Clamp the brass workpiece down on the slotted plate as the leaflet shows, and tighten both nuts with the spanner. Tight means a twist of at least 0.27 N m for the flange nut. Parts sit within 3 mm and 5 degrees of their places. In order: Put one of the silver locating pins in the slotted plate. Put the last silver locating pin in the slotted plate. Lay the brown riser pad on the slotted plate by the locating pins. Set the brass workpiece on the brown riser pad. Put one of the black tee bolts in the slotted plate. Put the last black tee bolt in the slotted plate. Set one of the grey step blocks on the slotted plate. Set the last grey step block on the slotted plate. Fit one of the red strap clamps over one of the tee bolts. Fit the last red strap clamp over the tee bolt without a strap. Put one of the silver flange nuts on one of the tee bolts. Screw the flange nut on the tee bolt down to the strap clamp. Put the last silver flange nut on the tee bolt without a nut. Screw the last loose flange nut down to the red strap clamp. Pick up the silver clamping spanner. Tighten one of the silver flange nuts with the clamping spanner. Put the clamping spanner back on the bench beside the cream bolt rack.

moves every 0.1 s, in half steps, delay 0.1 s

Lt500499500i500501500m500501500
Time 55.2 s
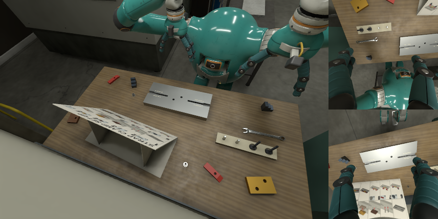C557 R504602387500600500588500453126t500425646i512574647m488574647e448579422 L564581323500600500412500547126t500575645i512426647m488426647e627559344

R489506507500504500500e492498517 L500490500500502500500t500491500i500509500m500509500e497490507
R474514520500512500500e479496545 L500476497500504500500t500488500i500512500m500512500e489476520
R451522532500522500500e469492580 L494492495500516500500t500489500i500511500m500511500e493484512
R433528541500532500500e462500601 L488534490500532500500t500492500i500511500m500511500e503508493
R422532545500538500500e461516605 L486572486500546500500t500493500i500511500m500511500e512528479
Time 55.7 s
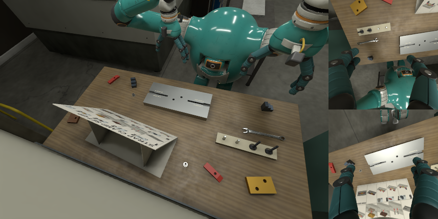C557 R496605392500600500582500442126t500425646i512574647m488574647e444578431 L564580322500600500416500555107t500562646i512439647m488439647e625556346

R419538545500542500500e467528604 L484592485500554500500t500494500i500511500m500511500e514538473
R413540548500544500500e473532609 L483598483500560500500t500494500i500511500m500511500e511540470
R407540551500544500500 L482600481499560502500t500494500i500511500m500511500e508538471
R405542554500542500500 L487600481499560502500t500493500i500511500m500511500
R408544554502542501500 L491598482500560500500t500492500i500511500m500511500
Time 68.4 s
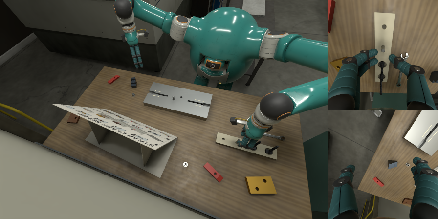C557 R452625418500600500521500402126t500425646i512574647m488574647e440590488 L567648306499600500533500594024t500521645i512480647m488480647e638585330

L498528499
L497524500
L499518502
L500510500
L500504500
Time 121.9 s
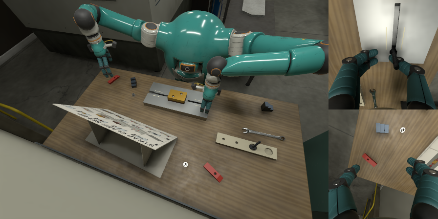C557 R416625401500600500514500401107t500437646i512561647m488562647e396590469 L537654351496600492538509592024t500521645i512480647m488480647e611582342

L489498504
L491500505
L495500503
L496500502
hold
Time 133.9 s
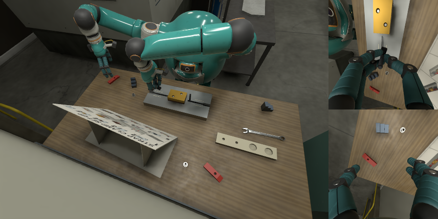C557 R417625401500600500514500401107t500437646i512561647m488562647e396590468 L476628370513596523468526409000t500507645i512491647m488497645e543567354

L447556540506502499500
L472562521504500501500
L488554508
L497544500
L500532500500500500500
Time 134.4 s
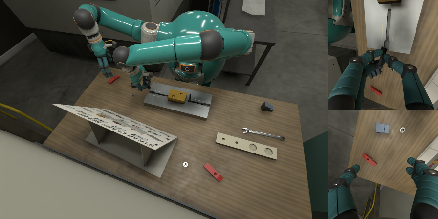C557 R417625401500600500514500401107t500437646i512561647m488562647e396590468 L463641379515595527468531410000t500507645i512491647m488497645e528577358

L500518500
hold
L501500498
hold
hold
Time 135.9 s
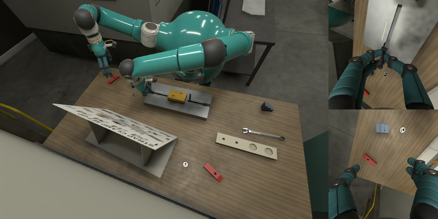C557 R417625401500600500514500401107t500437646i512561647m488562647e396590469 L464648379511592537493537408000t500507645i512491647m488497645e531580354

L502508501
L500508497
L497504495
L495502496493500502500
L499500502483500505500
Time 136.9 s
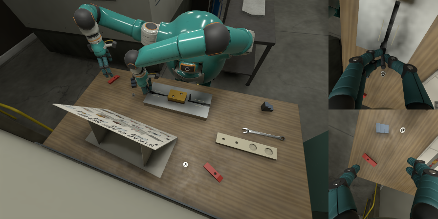C557 R417625401500600500514500401107t500437646i512561647m488562647e396590469 L464650380503599515491515402000t500507645i512491647m488497645e532571359

L502506507
L502510504497500500500
L500510503
L500506503
L502504504
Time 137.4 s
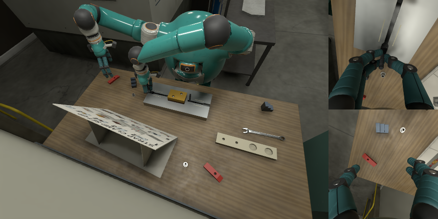C557 R416625401500600500514500401107t500437646i512561647m488562647e396590469 L464652381501600508490508401000t500507645i512491647m488497645e533567362

hold
L502504501
hold
L500502500
hold
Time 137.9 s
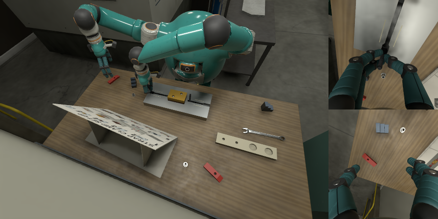C557 R416625401500600500514500401107t500437646i512561647m488562647e396590469 L465653382501600508490508401000t500507645i512491647m488497645e532567362

hold
Lt500498499i500505498
Lt500501500i500501500m500501500
L503500500t500501500i500498500m500498500
Lt500502500i500497500m500497500
Lt500503500i500496500m500495500
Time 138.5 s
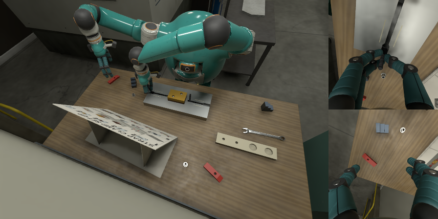C557 R416625401500600500514500401107t500437646i512561647m488562647e396590469 L465653382501600508490508401000t500509646i512491647m488497645e533567362

Lt500508500i500492500m500491501
Lt500511500i500491500m500487502
hold
Lm500493501
hold
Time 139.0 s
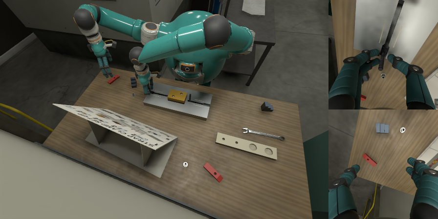C557 R416625401500600500514500401107t500437646i512561647m488562647e396590469 L465653382501600508490508401020t500520646i512481647m488484646e533567362

Lm500498500
hold
Lm500499500
L497500500
hold
L500502500
hold
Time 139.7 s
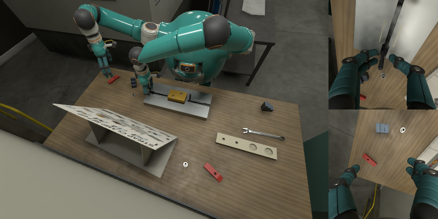C557 R416625401500600500514500401107t500437646i512561647m488562647e396590469 L465653382501600508490508401024t500521646i512480647m488480647e532568362

hold
hold
L497500503500502500500
L495500506500510500500
L494500508500514500500
L494500508500516500500
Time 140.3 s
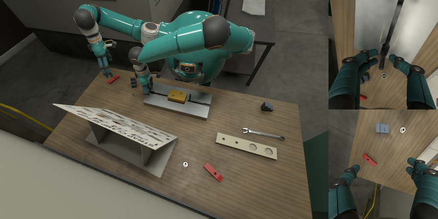C557 R417625401500600500514500401107t500437646i512561647m488562647e396590469 L464653382501600508487508401024t500521646i512480647m488480647e532568362

L494500508501516498500
L495502509501516498500
L497502510500516500500
L498500512502516501500
L501502511502516501500
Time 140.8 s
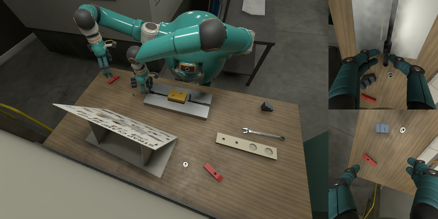C557 R416625401500600500514500401107t500437646i512561647m488562647e396590469 L463653384503600508473508404024t500521646i512480647m488480647e530570362

L501502511500516500500
L501502511500512500500
L503502513
L505500509
L510498503
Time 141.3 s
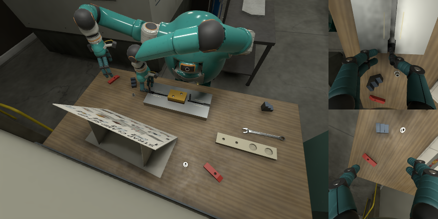C557 R416625401500600500514500401107t500437646i512561647m488562647e396590469 L463653387503600508462509408024t500521646i512480647m488480647e529571362

L511498496
L509500495
L511500496
L511500496
L511500496
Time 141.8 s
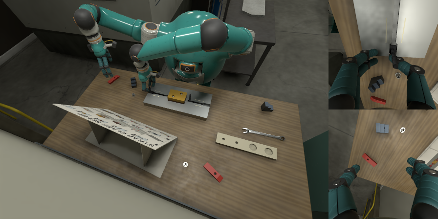C557 R416625401500600500514500401107t500437646i512561647m488562647e396590469 L466653387503600508462509408024t500521646i512480647m488480647e531569361

L511500496
L511500496
L509500495
L511500496
L513500497
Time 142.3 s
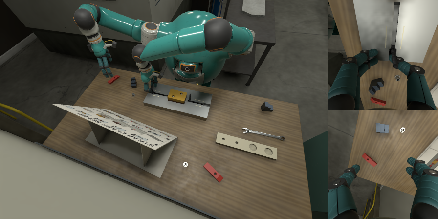C557 R416625401500600500514500401107t500437646i512561647m488562647e396590469 L469653386503600508462509408024t500521646i512480647m488480647e534568360

L511500496
L510498498
L507498498
hold
hold
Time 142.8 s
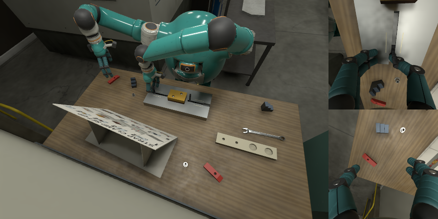C557 R416625401500600500514500401107t500437646i512561647m488562647e396590469 L472653385503600508462509408024t500521646i512480647m488480647e536567359

hold
L511500496
L521500494
L529500490
L533500488
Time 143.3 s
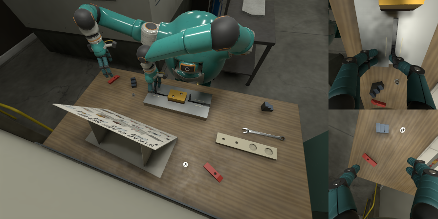C557 R416625401500600500514500401107t500437646i512561647m488562647e396590469 L474653384503600508462509408024t500521646i512480647m488480647e538567358

L533500488
L530500488
L530500488e523490493
L527502489e522490495
L523502493
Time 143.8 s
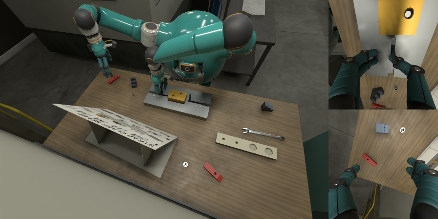C557 R416625401500600500514500401107t500437646i512561647m488562647e396590469 L483653381503600508462509408024t500521646i512480647m488480647e545564354

L518502494
L511500496
L508500496
L504500498
hold
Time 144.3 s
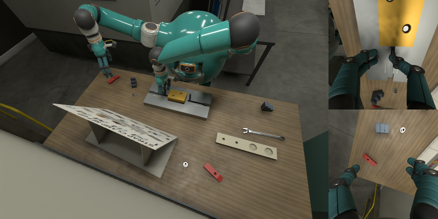C557 R416625401500600500514500401107t500437646i512561647m488562647e396590469 L487653380503600508462509408024t500521646i512480647m488480647e549563353

L496500502
L495500503
hold
L499500502
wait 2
L500478500e507502495
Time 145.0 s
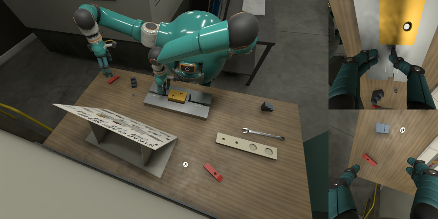C557 R417625401500600500514500401107t500437646i512561647m488562647e396590469 L486653380503600508462509408024t500521646i512480647m488480647e548563354

L498452499e515500491
L496424499e520498491
L501404498500496500500e526494493
L523400490498484499500e547492487
L552408480498472499500e569494479
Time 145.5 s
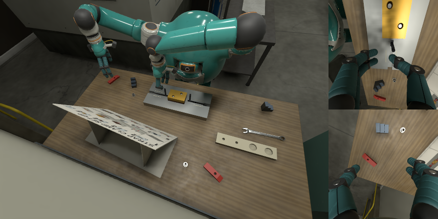C557 R416625401500600500514500401107t500437646i512561647m488562647e396590469 L486638380503600508463509407024t500521646i512480647m488480647e553563352

L585442466497468500500e597498473
L608476456497466500500
L615494454498466499500
L615498457498466499500e625518488
L614502458498466499500e624532493
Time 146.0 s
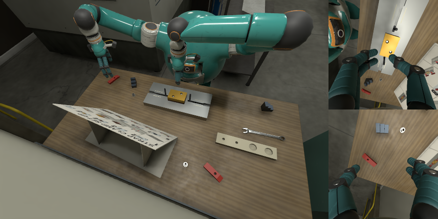C557 R417625401500600500514500401107t500437646i512561647m488562647e396590469 L508625371500600506491506401024t500521646i512480647m488480647e580562346

L614504458498466499500
L612504457497466497500
L612500454497466497500
L612498454497466497500
L615500454497468497500
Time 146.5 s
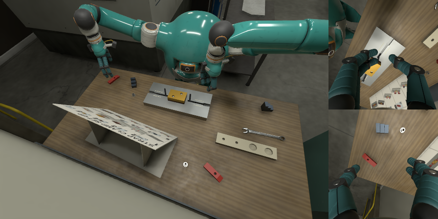C557 R416625401500600500514500401107t500437646i512561647m488562647e396590469 L539625359498600504523504403024t500521646i512480647m488480647e614571349

L615500454498468496500
L612498454500466497500
L609498457497466497500
L606500458497468497500
L593502465498472496500
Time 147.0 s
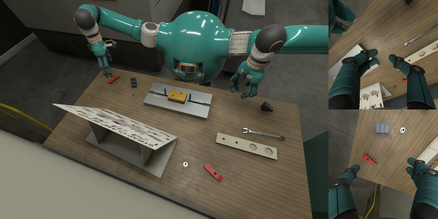C557 R416625401500600500514500401107t500437646i512561647m488562647e396590469 L569625347498600502552502415024t500521646i512480647m488480647e641585364

L579502469498474496500
L563500474497480497500
L546498478498486499500
L526498487
hold
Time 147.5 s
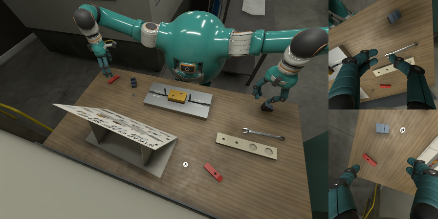C557 R417625401500600500514500401107t500437646i512561647m488562647e396590469 L589625339499600500569501428024t500521646i512480647m488480647e650592375

hold
hold
hold
B499500499
B495499489
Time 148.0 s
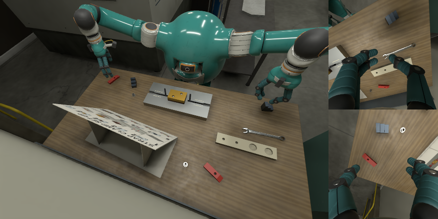C557 R416625401500600500514500401107t500437646i512561647m488562647e396590469 L591625338500600500570500428024t500521646i512480647m488480647e650592376

B488498471
B480498455
B476497448
B478497453
B485498467
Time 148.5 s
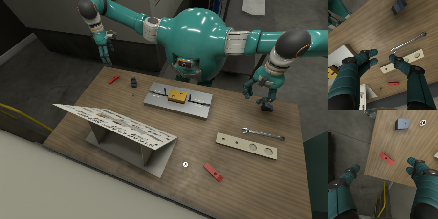C557 R413624426500600500501500400107t500437646i512561647m488562647e401590491 L577625341500600500559500419024t500521646i512480647m488480647e643592370

B494500486
hold
hold
hold
hold
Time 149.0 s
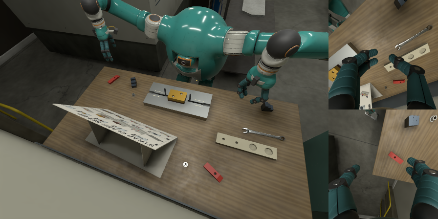C557 R413625433500600500497500400107t500437646i512561647m488562647e404590503 L573625341500600500556500417024t500521646i512480647m488480647e639592367

hold
hold
L501498498m500499500
L506480502500504500500t500509500i500491500m500491500
L516470505500510500500t500510500i500490500m500490500
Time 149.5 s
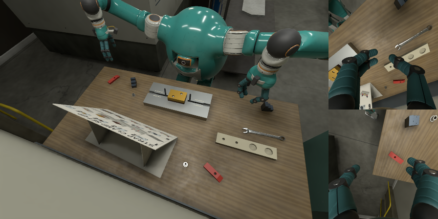C557 R413625433500600500497500400107t500437646i512561647m488562647e404590503 L574624341500600500556500417025t500522646i512479647m488480647e639592367

L546494509500526500500
L577528516500544500500
L596554524500556500500e560542595
L601566528500560500500e556532618
L597566527500558500500e544516626
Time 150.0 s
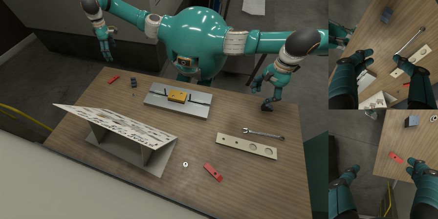C557 R413625433500600500497500400107t500437646i512561647m488562647e404590503 L591629345499600500524500403044t500531646i512470647m488470647e648598380

L585562525498552499500e528510615
L566552517498544499500
L545544511500532497500
L525536505500520500500
L510528500500510500500e502516510
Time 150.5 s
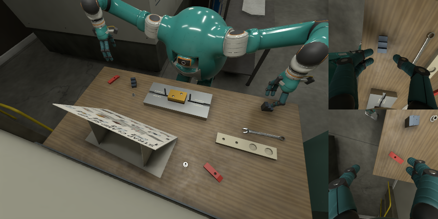C557 R413625433500600500497500400107t500437646i512561647m488562647e404590503 L609644350500600500484500401044t500531646i512470647m488470647e655603405

L503516500498504499500e501516498
hold
hold
hold
hold
hold
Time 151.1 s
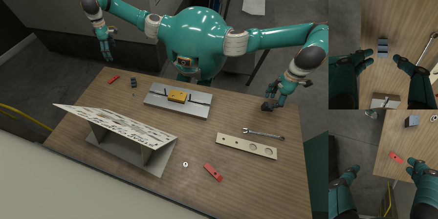C557 R413625433500600500497500400107t500437646i512561647m488562647e404590503 L610647350500600500481500402044t500531646i512470647m488470647e656605407

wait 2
L498508499t500495500i500506500m500505500e498482506
hold
L500504500501500498500t500495500i500506500m500505500
L500500500t500495500i500506500m500505500
Lt500495500i500506500m500505500
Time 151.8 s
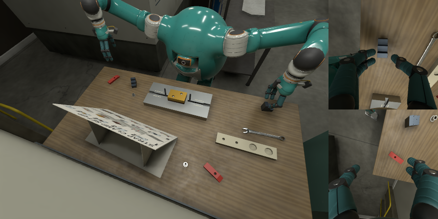C557 R413625433500600500497500400107t500437646i512561647m488562647e404590503 L610648350501600500481500402034t500526646i512476647m488475647e655603407

Lt500495500i500506500m500505500
Lt500495500i500506500m500505500
Lt500495500i500506500m500505500
Lt500495500i500506500m500505500
L498504499t500495500i500506499m500505500
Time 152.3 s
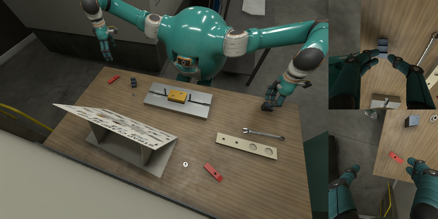C557 R413625433500600500497500400107t500437646i512561647m488562647e404590503 L610648350501600500481500402018t500518646i512485647m488483647e655603407

L498506499t500495500i500506499m500505500
Lt500495500i500506500m500505500
L500502500t500495500i500505500m500505500
Lt500495500i500505500m500505500
Lt500495500i500504500m500505500
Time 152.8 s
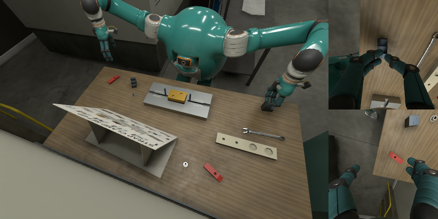C557 R413625433500600500497500400107t500437646i512561647m488562647e404590503 L610649350501600500481500402003t500511646i512493647m488490647e655602407

Lt500495500m500505500
L499504502500502500500t500497499i500503499m500503499e497488503
L497506500t500493497i500506498m500505498e498484506
Lt500491495i500508496m500507496
Lt500490495i500508496m500508497
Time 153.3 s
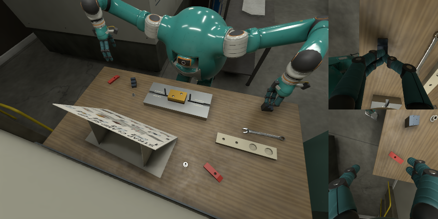C557 R413625433500600500497500400107t500437646i512561647m488562647e404590503 L609650350501600500481500402000t500505645i512497646m488495646e655601408

hold
hold
L500508500t500493497i500505498m500504498
Lt500505500i500494500m500494500
Lt500520501i500481501m500481501
Lt500523501i500480500m500477501
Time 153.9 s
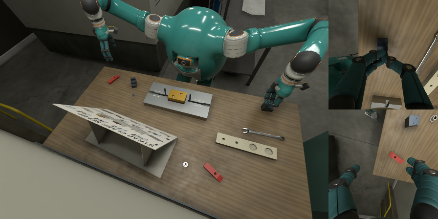C557 R413625433500600500497500400107t500437646i512561647m488562647e404590503 L609651350501600500481500402000t500505644i512496646m488496646e655600408

Lt500521501i500478501m500479501
Li500486500
hold
hold
L500482500
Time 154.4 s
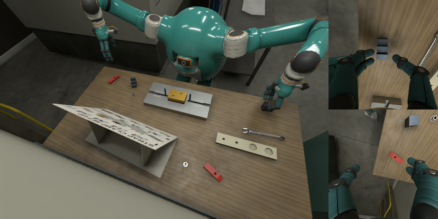C557 R413625433500600500497500400107t500437646i512561647m488562647e404590503 L609651350501600500481500402042t500530646i512471647m488471647e655600408

L502466501
L503468503499500502500
L503482503e503514500
L502500501e504522495
L498514499e503520493
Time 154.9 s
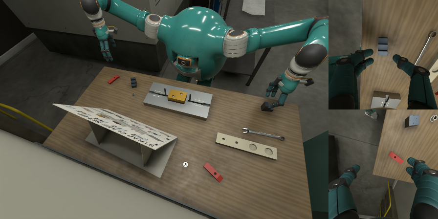C557 R413625433500600500497500400107t500437646i512561647m488562647e404590503 L610645350500600499481500402044t500531646i512470646m488470647e655601408

L498514499
hold
hold
hold
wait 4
L498508499t500495500i500505500m500505500
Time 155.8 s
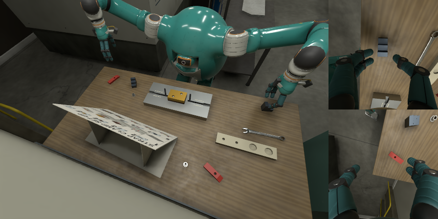C557 R413625433500600500497500400107t500437646i512561647m488562647e404590503 L610647350500600500481500402044t500531646i512470646m488470647e656604407

hold
Lt500495500i500505500m500505500
L500500500t500495500i500505500m500505500
Lt500495500i500505500m500505500
Lt500495500i500505500m500505500
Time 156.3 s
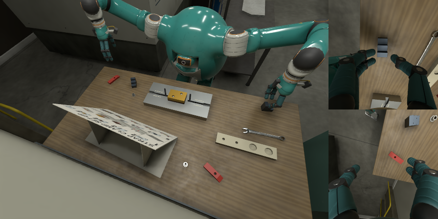C557 R413625433500600500497500400107t500437646i512561647m488562647e404590503 L609648350500600500481500402032t500525645i512476646m488476647e655604407

Lt500495500i500505500m500505500
Lt500495500i500505500m500505500
Lt500495500i500505500m500505500
L500504500t500495500i500505500m500505500e497490503
L500508500t500495500i500505500m500505500e496484505
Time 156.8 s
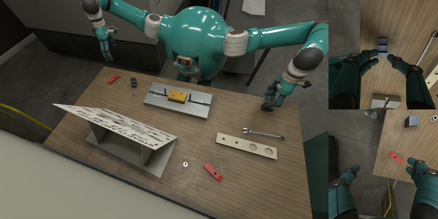C557 R413625433500600500497500400107t500437646i512561647m488562647e404590503 L609648350500600500481500402017t500517645i512483646m488483647e655604407

Lt500495500i500505500m500505500e497490503
Lt500495500i500505500m500505500
Lt500495500i500505500m500506500
Lt500495500i500505500m500506500
Lt500496500i500505500m500506500
